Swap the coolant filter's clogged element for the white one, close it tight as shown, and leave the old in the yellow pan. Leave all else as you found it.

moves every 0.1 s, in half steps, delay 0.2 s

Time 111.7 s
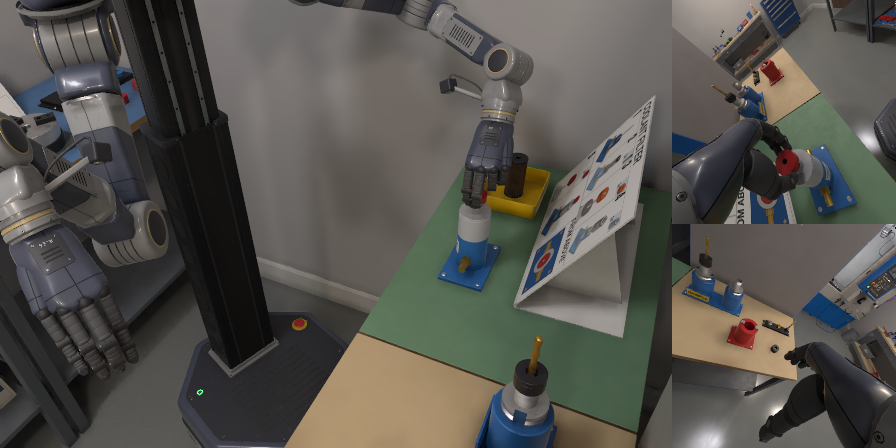C539 R426628363500600500567500425096t515488623i521606624m504606625r487607622l472604602e413639422 L557665471499600499555502584030t515476624i524431625m506430625r490458557l478459552e542606559

L500500500502600501500
L498500499502600501500
L498502499502598501500e519474393
L498500499501598498500
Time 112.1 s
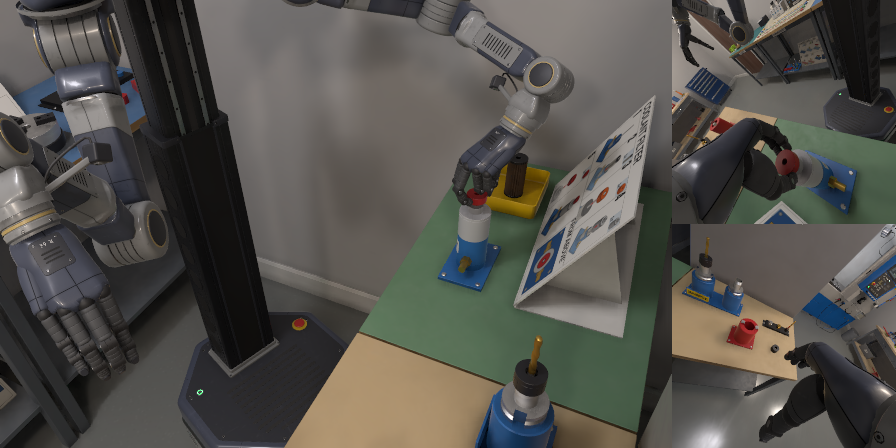C539 R426628363500600500567500425096t515488623i521606624m504606625r487607622l472604602e413639422 L557665471498600500597502523030t515476624i524431625m506430625r490458556l478458551e550601539

L497500500501600498500
L497500500502594501500e500476424
L497500500503558500500
L497500500503520500500
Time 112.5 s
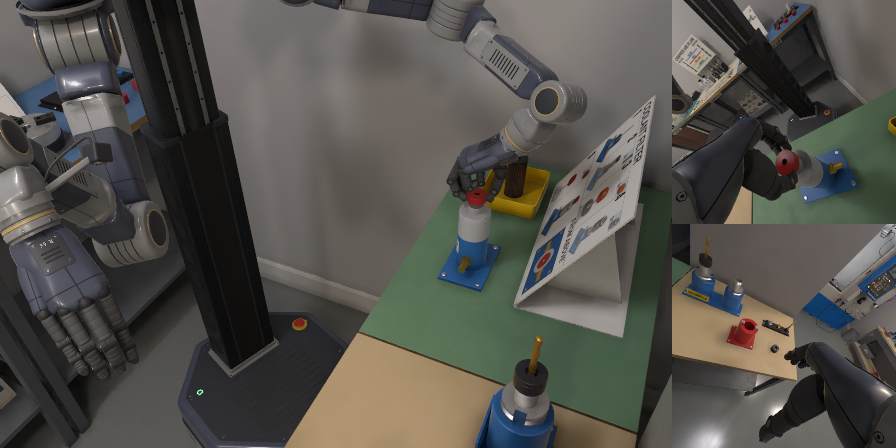C539 R426628363500600500567500425096t515488623i521606624m504606625r487607622l472604602e413639422 L558665471499600500591501459030t515476624i524431625m506430625r490458556l478458551e551597525

hold
hold
L497500500502496501500t501484496i499508498m500507498r500499500
L497500500502488501500t501495499i499503499m500502499
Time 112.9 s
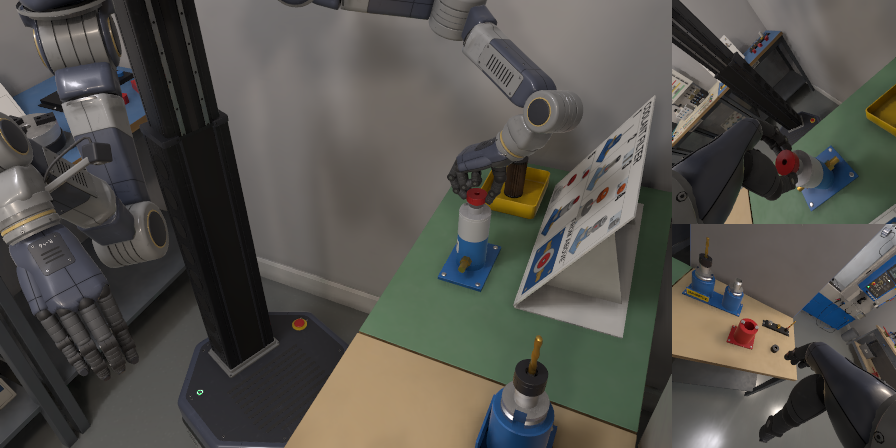C539 R426628363500600500567500425096t515488623i521606624m504606625r487607622l472604602e413639422 L558665471499600501583502444030t515476624i524432625m506430625r490458556l478458551e551595520

L497500500501454498500t500501500i500499500m500499500r500501500
L497500500501418498500t501502500i500498500m500498500r500501500e499518553
L499500502500404500500t501503500i500497500m500497500
L499498502500402500500t501504500i500496500m500497500
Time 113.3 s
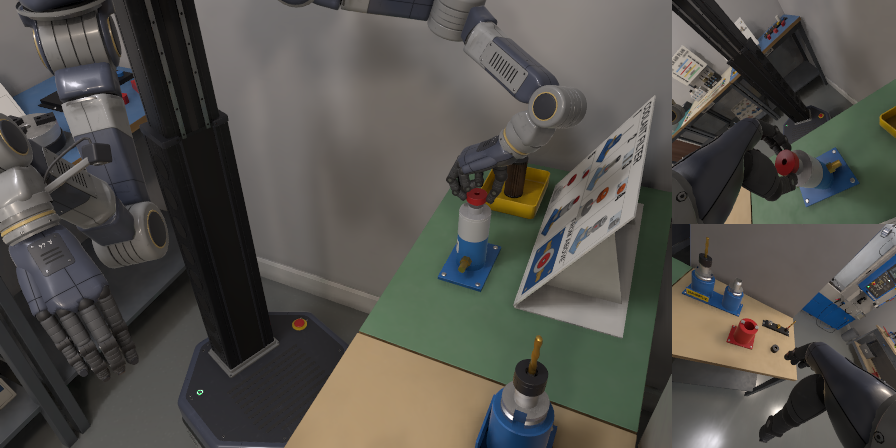C539 R426628363500600500567500425096t515488623i521606624m504606625r487607622l472604602e413639422 L558665471499600501597501475034t514478624i524430625m506428625r490458556l478458551e551597527

L497498500500400500500t500506500i499493500m500495500r500500503l500502504e485524590
L496498499499402502500i499495500r500501504l500501503
L494496501499402502500r500501507l501502505
L497496500500402500500l500500503e462522588
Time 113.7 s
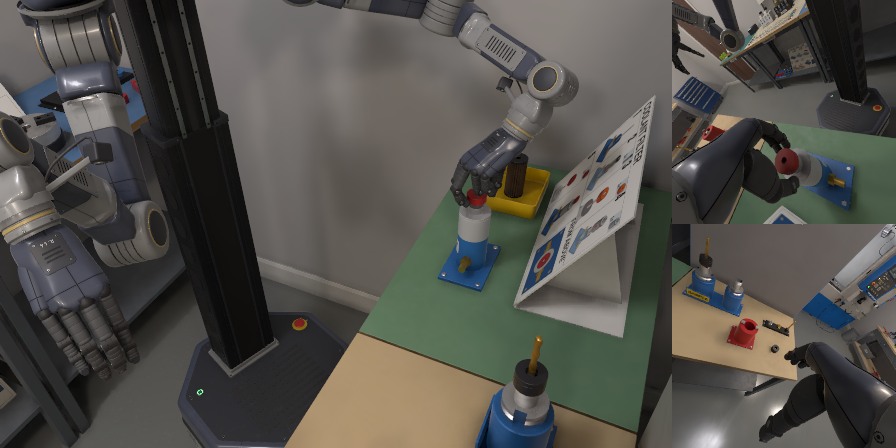C539 R426628363500600500567500425096t515488623i521606624m504606625r487607622l472604602e413639422 L557665471498600500587501549045t515483624i524423625m506423625r490459559l478460554e548603547

L497498500500402500500r500500504l500500503
L497498500500404500500l500500502e462508571
L497498500498408499500r500500502
L496498499498412499500e460528540
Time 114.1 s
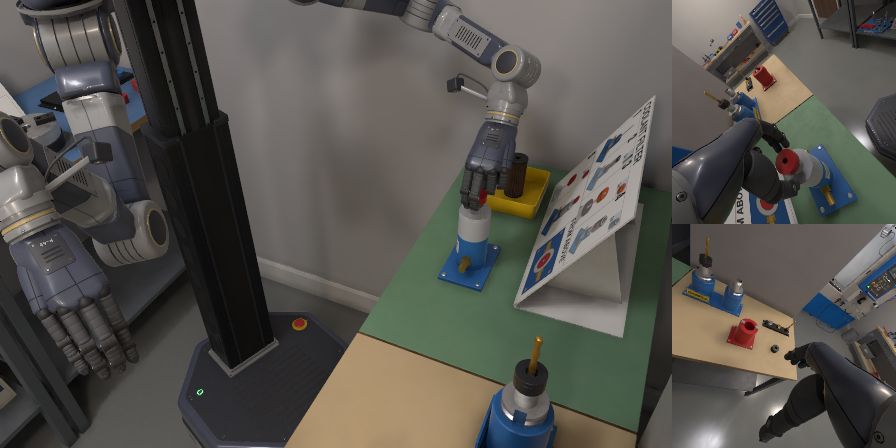C539 R426628363500600500567500425096t515488623i521606624m504606625r487607622l472604602e413639422 L557665471498600500530501595047t515484624i523422625m506422625r490459565l478460558e539607565

L496500499500416500500l501500501e447562519
L497498500500418500500
L499498502500416500500e459564486
L500500500501408498500l500501501
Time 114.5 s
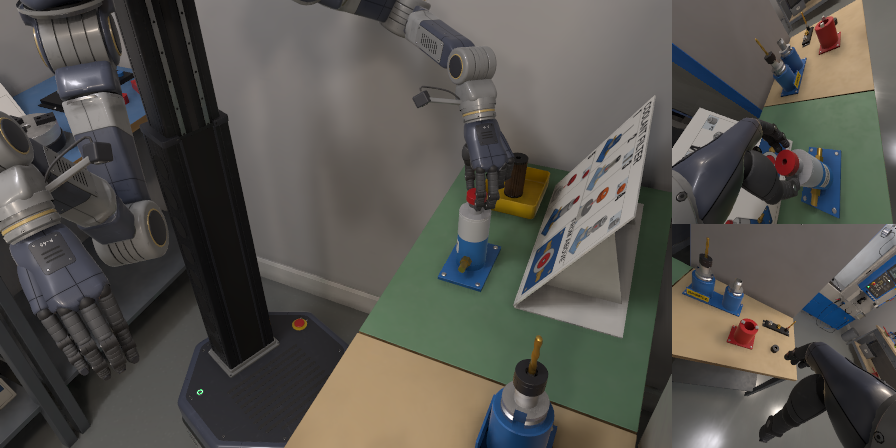C539 R426628363500600500567500425096t515488623i521606624m504606625r487607622l472604602e413639422 L557665471499600498466501594047t515484624i523422625m506422625r490459566l479460559e529616571

L502500501501402498500
L499500502503400500500
L499502502502400501500e490550410
L499502502503402500500
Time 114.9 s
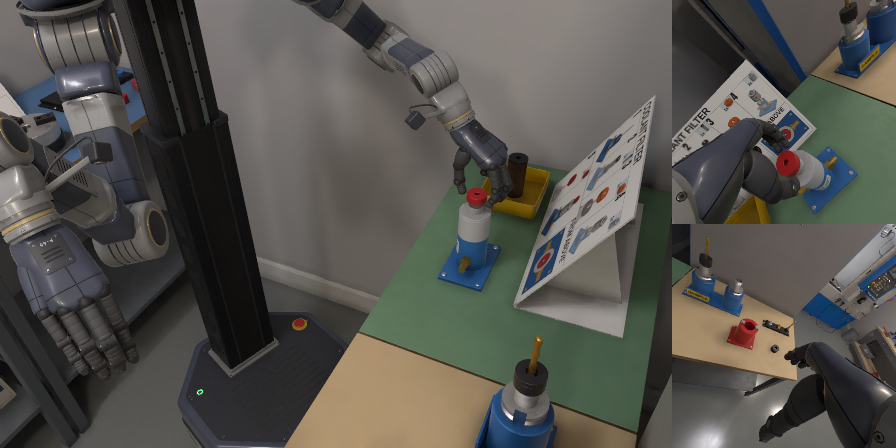C539 R426628363500600500567500425096t515488623i521606624m504606625r487607622l472604602e413639422 L558664470501600498417502556047t515484624i523422625m506422625r490459566l479461560e522629564

L499502504503402500500e513522399
L497504505503400502500
L495504504503416502500
L493502503504456501500
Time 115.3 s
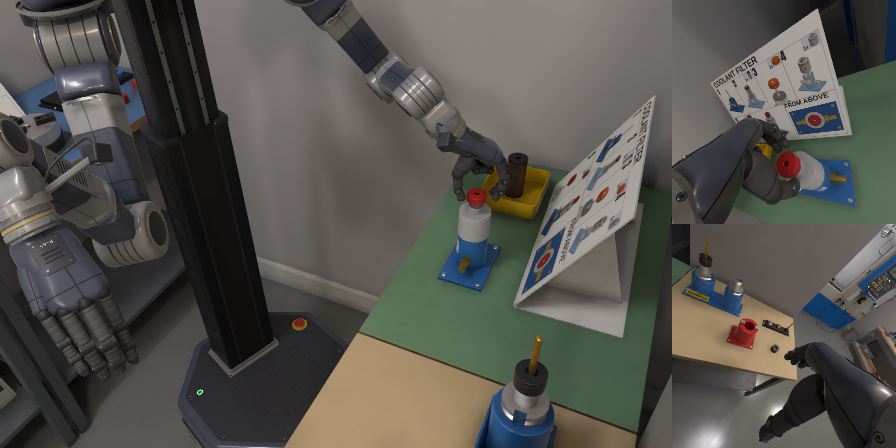C539 R426628363500600500567500425096t515488623i521606624m504606625r487607622l472604602e413639422 L558664470502600498401502483047t515484624i523422625m506422625r490459566l478461560e521638544

L495500504503488500500
hold
hold
hold
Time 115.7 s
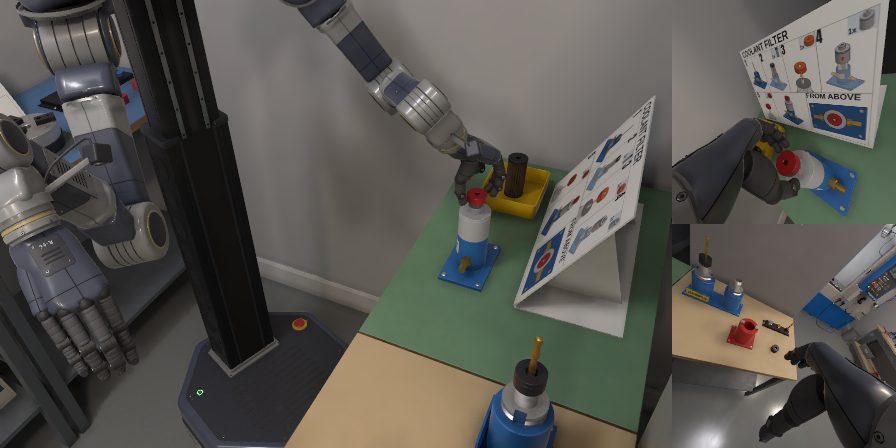C539 R426628363500600500567500425096t515488623i521606624m504606625r487607622l472604602e413639422 L558665471502600500411502455047t515484624i523422625m506422625r490459566l478461560e522638533

hold
L500502500
hold
hold
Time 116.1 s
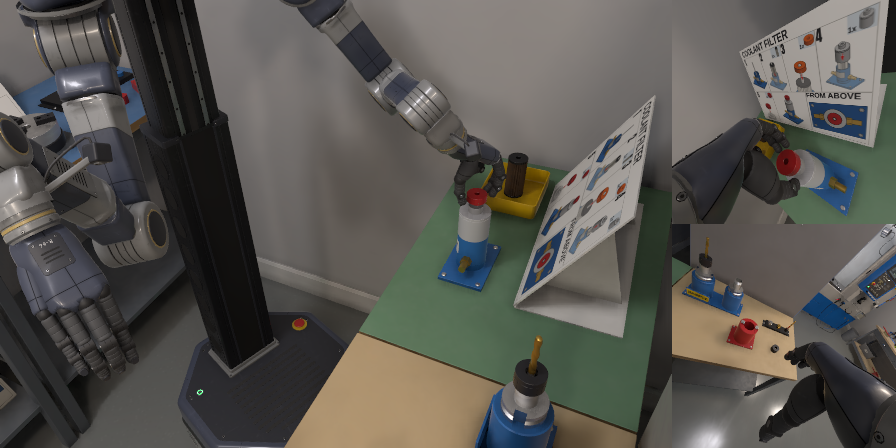C539 R426628363500600500567500425096t515488623i521606624m504606625r487607622l472604602e413639422 L558665471502600500410502455047t515484624i523422625m506422625r490459566l478461560e522638533

L499498504500504500500t500498500i500502500m500502500
L499498504500512500500t500489500i500510500m500510500e502496514
L498500503500546500500t500488500i500511500m500511500
L499500502500582500500t500489500i500511500m500511500e489496578
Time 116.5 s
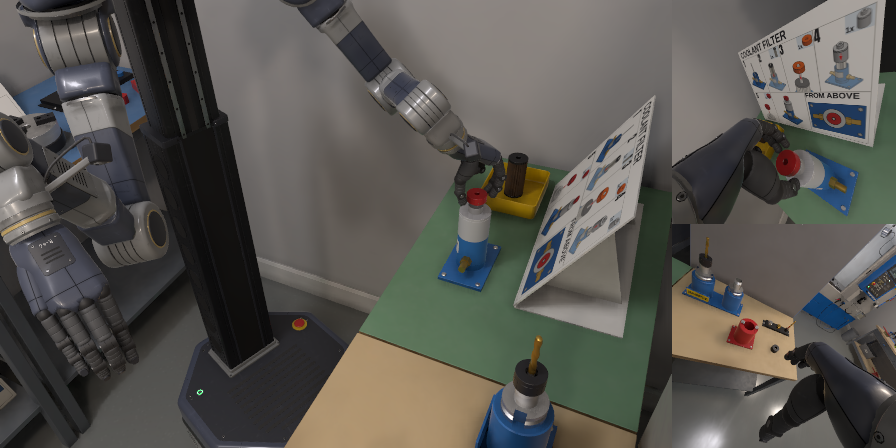C539 R426628363500600500567500425096t515488623i521606624m504606625r487607622l472604602e413639422 L558665471502600500409502459040t515481624i524426625m506426625r490459566l478461560e522638534

L500498503500596500500t500498499i500499500m500499500
L498500503499598502500t501489497i499502499m500501498r500500498l501499498e492478595
L498500503499598502500t501481495i499506498m500505497r500500497
L499498502498598499500t500482495i499509498m500508497r500500497l501500497e516444585
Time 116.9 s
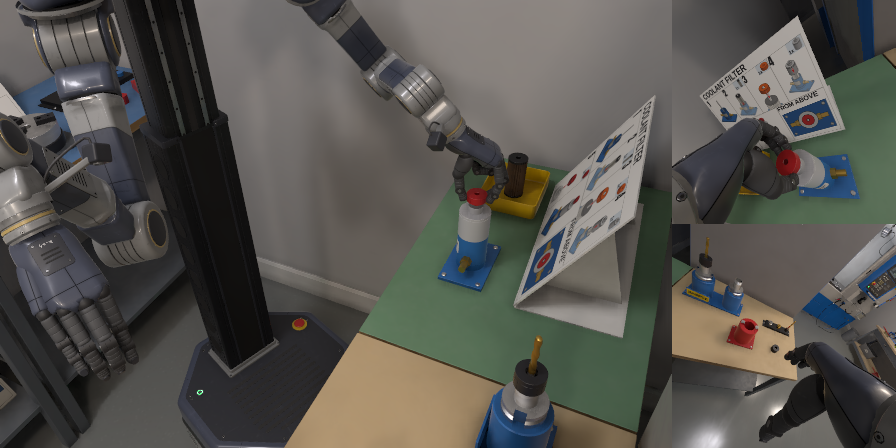C539 R426628363500600500567500425096t515488623i521606624m504606625r487607622l472604602e413639422 L557665471501600499403501526032t516477624i524429625m506430625r490459565l479461559e519636553

L497498500498600499500t500481495i499512497m500511497r500500497l501500497
L497500500499600502500r500500497
L496500502499594502500r500500497l500500498
L496500502499588502500t501481495r500500497l500500498
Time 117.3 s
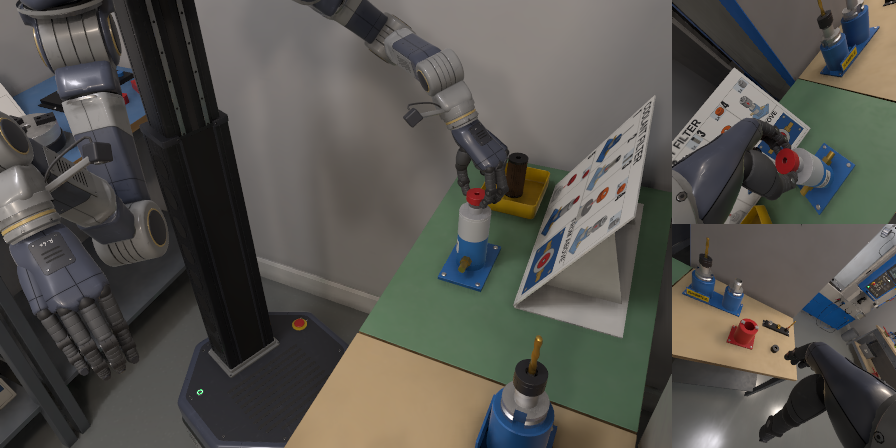C539 R426628363500600500567500425096t515488623i521606624m504606625r487607622l472604602e413639422 L557665471501600499440501580030t515475624i524430625m506430625r490460562l479461556e523626567

L497500500499586502500
L497498500499584502500r500499497l500499498
L497498500499588502500
L496500502499594502500
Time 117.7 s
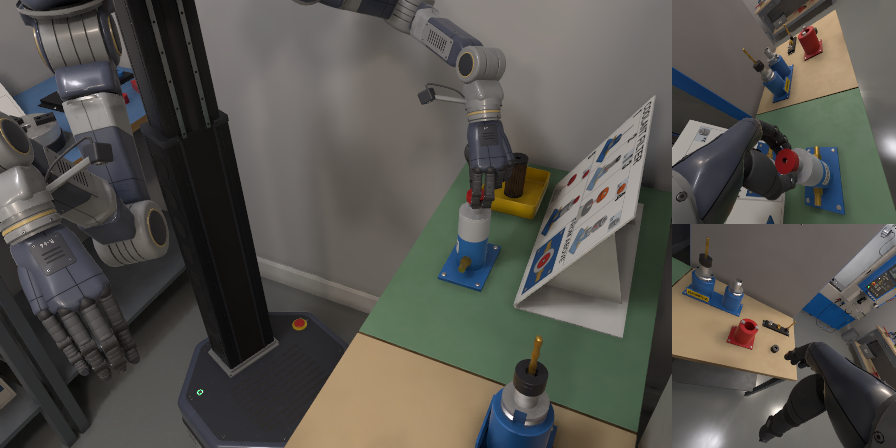C539 R426628363500600500567500425096t515488623i521606624m504606625r487607622l472604602e413639422 L557665471499600499511501599030t515475624i524430625m506430625r490459558l479460553e535610568

L496500502499598502500r500499499l500499499
L496498502500600500500e547476413
L496498502500600500500
L496498502500598500500r499499499l500499499e536470400
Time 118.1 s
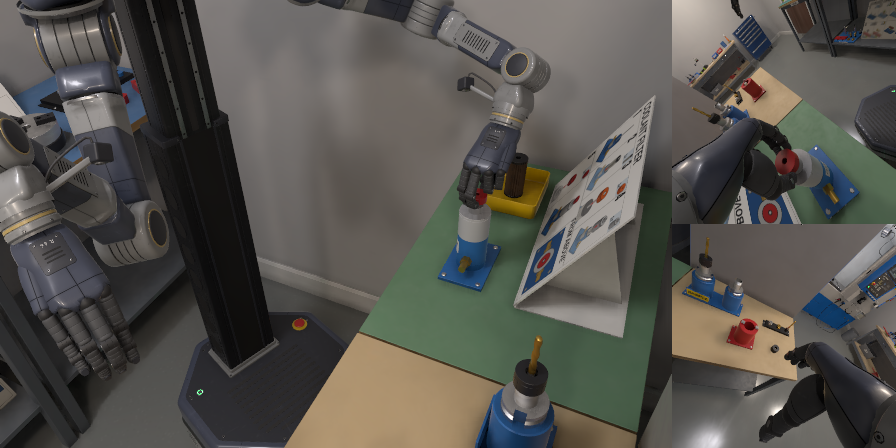C539 R426628363500600500567500425096t515488623i521606624m504606625r487607622l472604602e413639422 L557665471498600499575502566029t514475624i524431625m506430625r490458557l478459552e544607552

L496498502500598500500
L496500502501600498500e518468402
L496500502501600498500
L496498502501598498500t503479494m500509497
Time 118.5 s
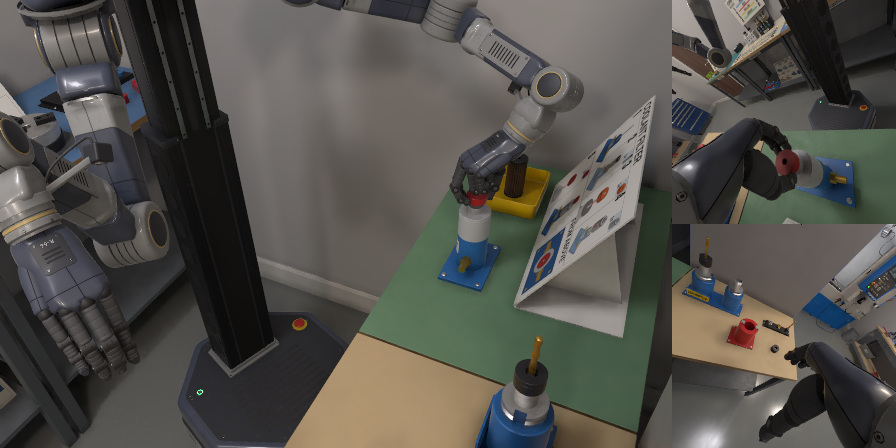C539 R426628363500600500567500425096t515488623i521606624m504606625r487607622l472604602e413639422 L557665471498600500600502496030t514476624i524431625m506431625r490457556l478458551e550600532

L498498503501578498500e500478441
L498498503501540498500
hold
L497498505500502500500
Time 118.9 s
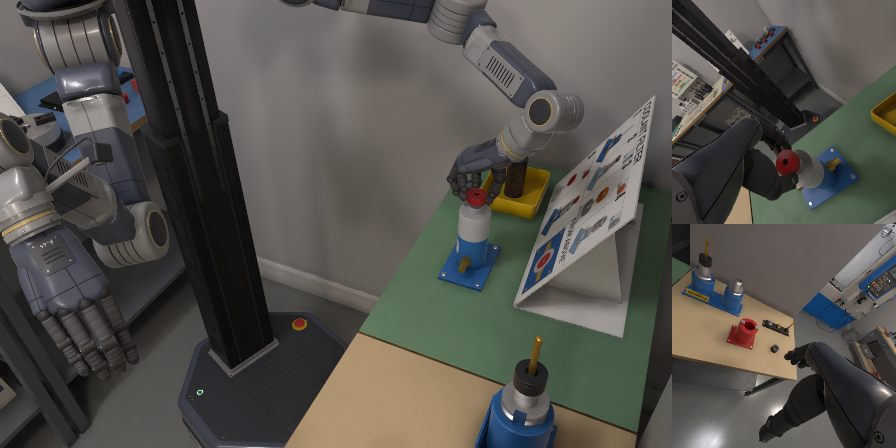C539 R426628363500600500567500425096t515488623i521606624m504606625r487607622l472604602e413639422 L557665471499600501583502445030t516476624i524431625m506432625r490457556l478458551e551596520

hold
L498498503
hold
hold
hold
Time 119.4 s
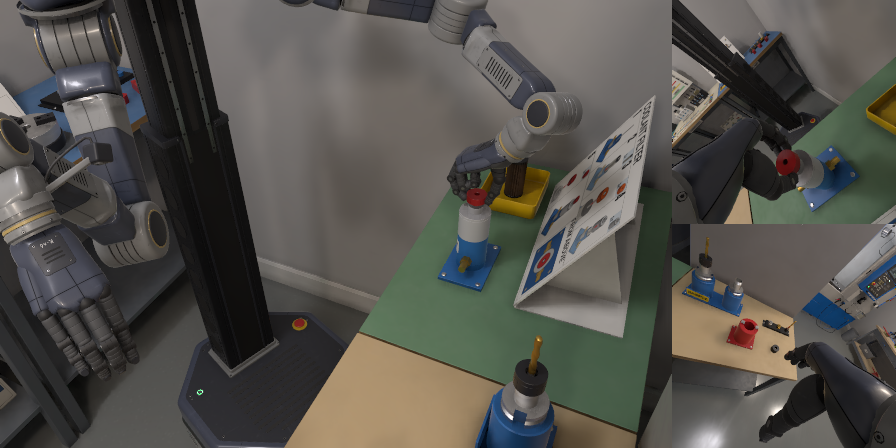C539 R426628363500600500567500425096t515488623i521606624m504606625r487607622l472604602e413639422 L557665471499600501582502444030t516476624i524431625m506432625r490457556l478458551e551596520

hold
L498498503500496500500t500486497i499506499m500505499
L498500503500486500500t500497500i500501500m500501500
L498500503501452498500t500501500i500499500m500499500
L498500503501418498500t501502500i500498500m500498500e499522550
L499500504500404500500t501503500i500496500m500497500
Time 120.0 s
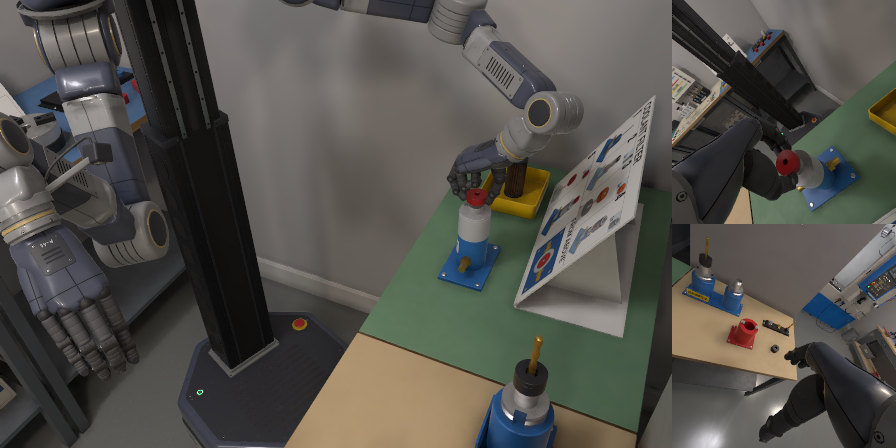C539 R426628363500600500567500425096t515488623i521606624m504606625r487607622l472604602e413639422 L557665471498600501587502451032t515478625i524431625m506431625r490457556l478458551e551598523

L499502504500402500500t501504500i500494500m500494500r500500501l500500501e490526584
L500500503498400499500t500505500i500494500m500494500r500500503l501502503
L499498502498400499500t500503500m500495500r500501503l501502506e475528595
L500498500500400500500r500502507l500501503
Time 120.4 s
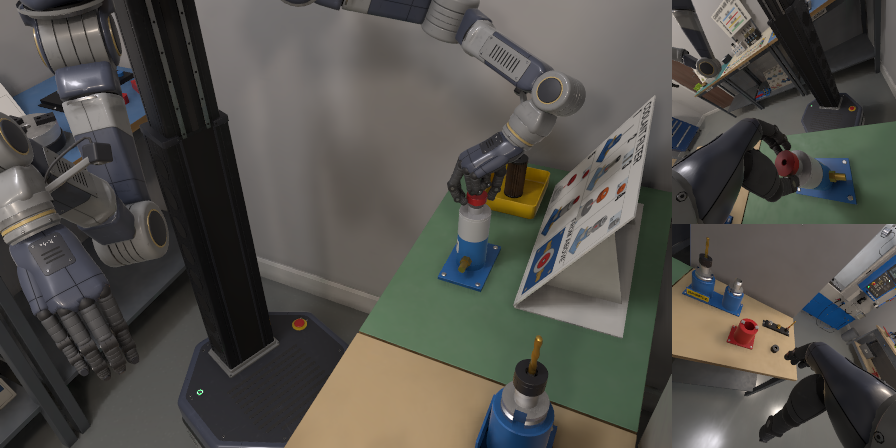C539 R426628363500600500567500425096t515488623i521606624m504606625r487607622l472604602e413639422 L557665471498600501599502512039t515481625i524427625m506427625r490457556l478458551e550602536

L500498500500402500500i499499500l501502503
L497498500498402499500r500500503l501502503e457522582
L497498500498402499500r500500502l501501503
L497498500498408499500r500500502
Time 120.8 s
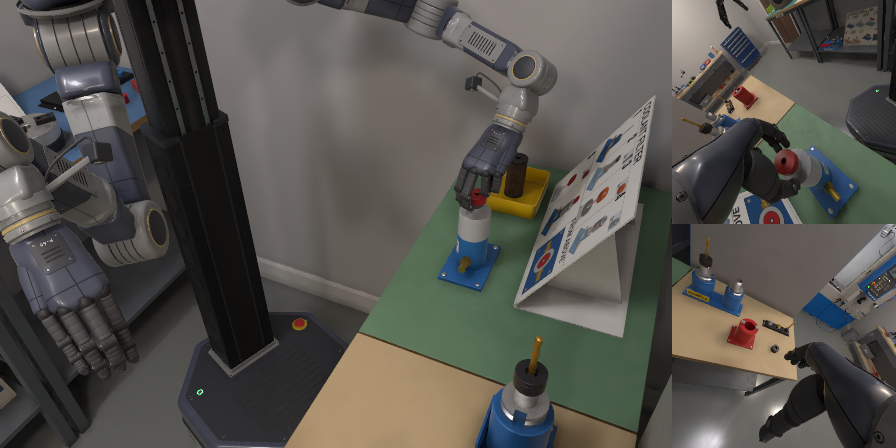C539 R426628363500600500567500425096t515488623i521606624m504606625r487607622l472604602e413639422 L557665471498600500555501583046t515484625i524423625m506423625r490460564l479461557e540609561

L497498500500414500500e455532537
L497500500500414500500l500500501
L498500499500414500500e459546506
L497498500500412500500
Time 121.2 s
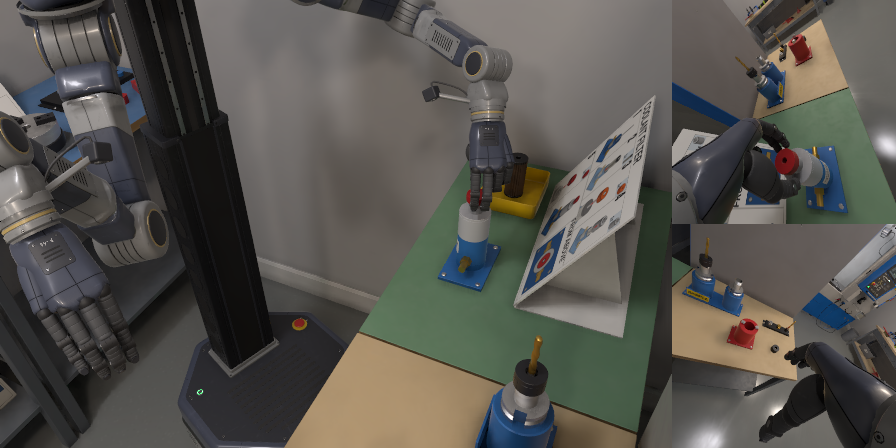C539 R426628363500600500567500425096t515488623i521606624m504606625r487607622l472604602e413639422 L557665471499600499489501599047t515484625i523422625m506423625r490460566l479461559e530615570

L497498500501406498500
L499500502501402498500
L499500502501402498500
L499500502503402500500e490550410
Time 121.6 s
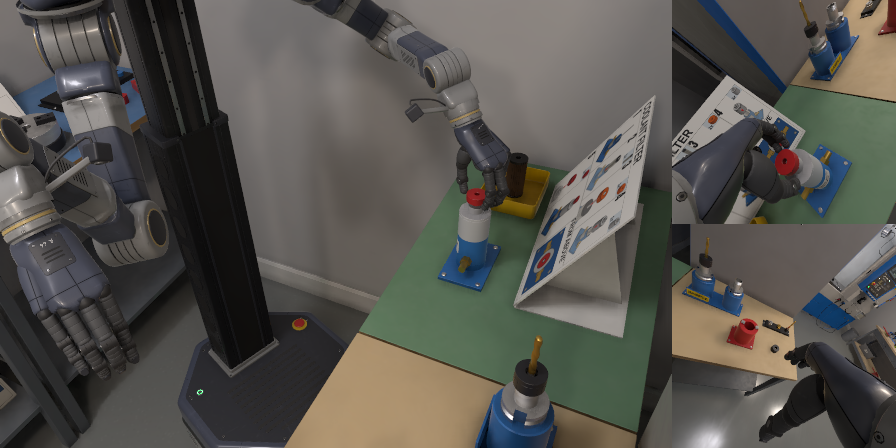C539 R426628363500600500567500425096t515488623i521606624m504606625r487607622l472604602e413639422 L557665470500600498428502569047t515484625i523422625m506423625r490460566l478461560e520630563

L499502502502400501500
L499502502502400501500e515518398
L498504503504400501500
L496502502504420501500
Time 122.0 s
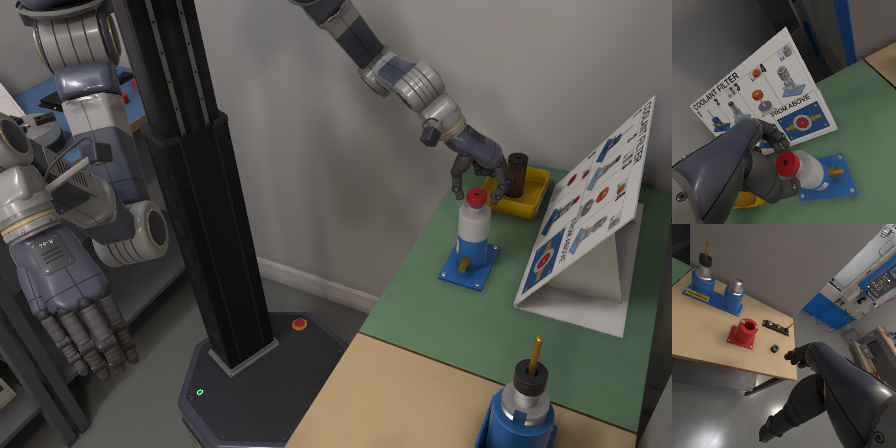C539 R426628363500600500567500425096t515488623i521606624m504606625r487607622l472604602e413639422 L558665470501600497400502510047t515484625i523422625m506423625r490460566l478461560e518638549

L494500501504460501500
hold
hold
hold
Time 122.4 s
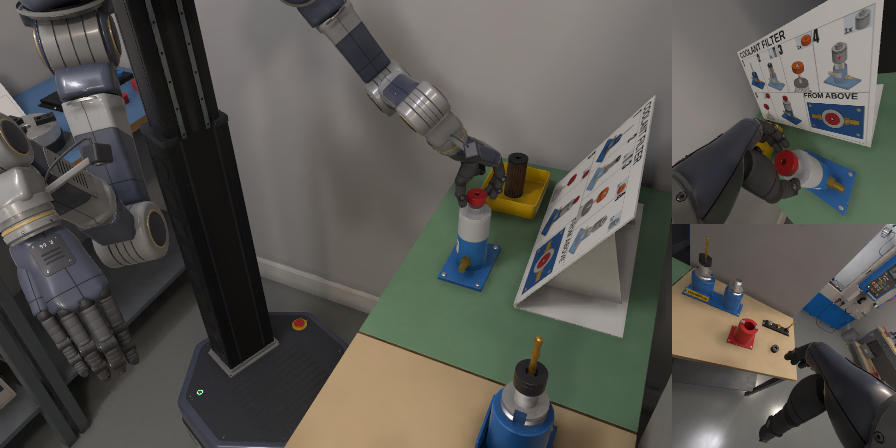C539 R426628363500600500567500425096t515488623i521606624m504606625r487607622l472604602e413639422 L558665470502600500411502455047t515484625i523422625m506423625r490460566l478461560e521639532

hold
L499500502500504500500t500496500i500503500m500503500
L500500503500514500500t500488500i500511500m500512500
L499500504499546502500t500488500i500511500e494500547
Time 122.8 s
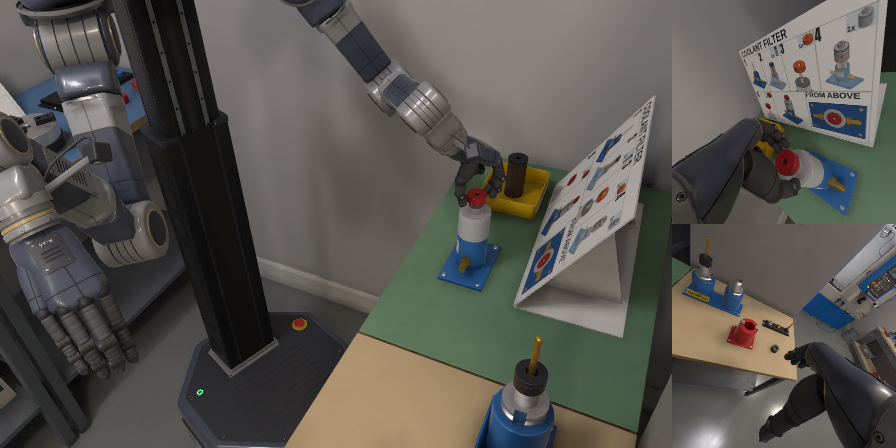C539 R426628363500600500567500425096t515488623i521606624m504606625r487607622l472604602e413639422 L558665470502600501410502456046t515484625i523422625m506423625r490460566l478461560e521639532

L498500503499580502500t500493500e488498580
L498500503500596500500t499495498i500498499m500500498
L496500502498600499500t499486496i499502499m500503498r500500497l501499498e488482594
L496498502497600500500t500479494i499507498m500507497
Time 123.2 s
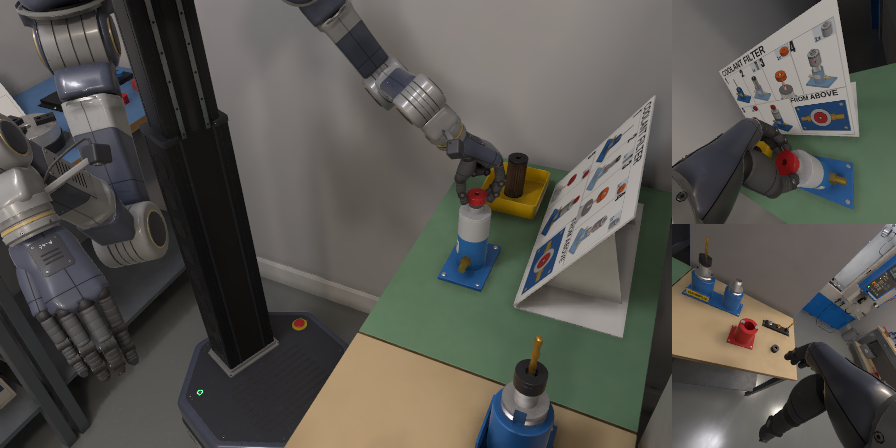C539 R426628363500600500567500425096t515488623i521606624m504606625r487607622l472604602e413639422 L558665470501600500400501498032t516478625i524431626m506431626r490460566l478461560e518638547

L499498502500598500500m500508497r500500497l501499497e519448584
L499498502500598500500t500480494i499511497m500512496r500500497
L499498502499598502500i499511498l500500498
L500498503499594502500r500500497l500500498
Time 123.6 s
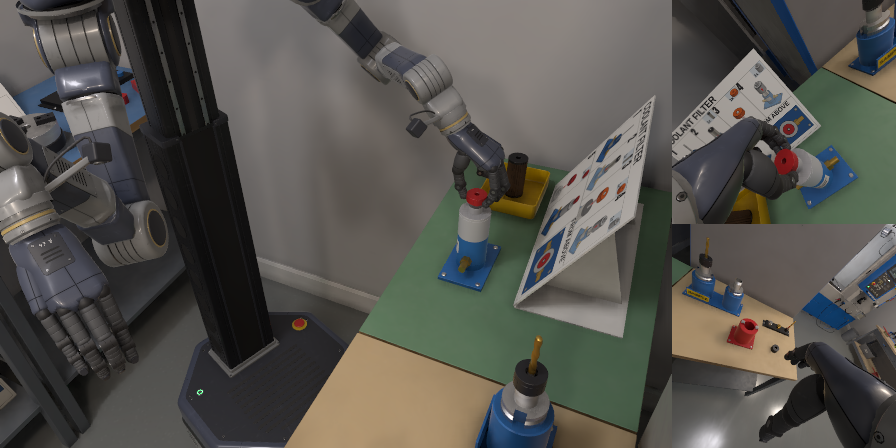C539 R426628363500600500567500425096t515488623i521606624m504606625r487607622l472604602e413639422 L557666470501600500426501567030t516475624i523430625m506430625r490459563l479460557e522628565

L500498503499588502500i499510498l500500498
L500498503499586502500r500499497l500499498
L500498500497588500500
L500498500497592500500t499480495r500499498l500499498
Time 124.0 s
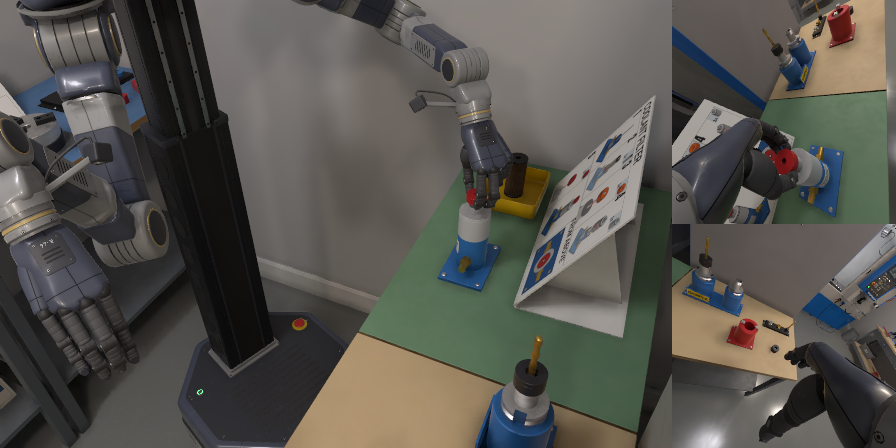C539 R426628363500600500567500425096t515488623i521606624m504606625r487607622l472604602e413639422 L557666471499600500487500599030t516475624i524430625m506430625r490460559l479460554e532613569

L500498500499596502500
L500498500499600502500
L498498499500600500500t500480494m500511497r500499499l500499499e551470411
L498498499500600500500
